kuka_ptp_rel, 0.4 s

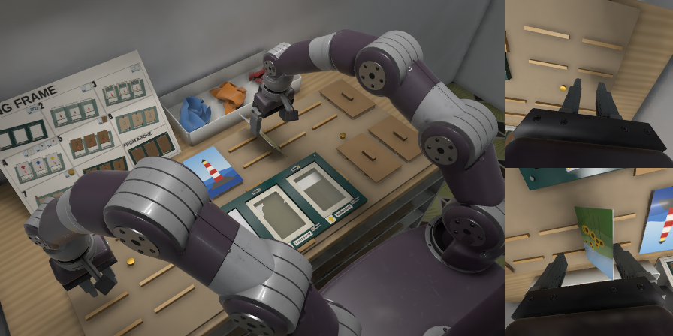R joints -9 39 17 67 -2 47 9, 590 -113 100, 17 0 -99, -2 100 0, 86. L joints 34 30 7 96 0 47 -33, 412 427 112, -1 0 -100, -2 100 0, 30. Torso joints 653. Base. Camera -20 348 849, 53 -35 -78, -57 -82 -2

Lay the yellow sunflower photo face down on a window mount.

R: PTP_REL {A1 0.02, A2 0.17, A3 -0.07, A4 -0.17, A5 0.06, A6 0.15, A7 -0.10}
R: GRIP(6.0)
